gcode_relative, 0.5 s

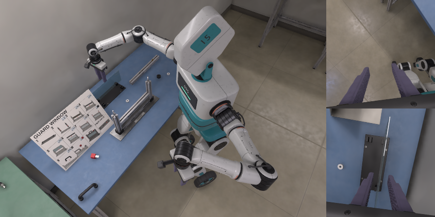R 507 -531 923, -1 2 -100, 50 -86 -2, 36. L 359 358 1103, 1 0 -100, 0 -100 0, 56. Base. Camera 556 640 2116, -23 -53 -82, -91 41 -1

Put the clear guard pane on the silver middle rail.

T1 G91 G1 X-0.1 Y0.0 Z-57.3
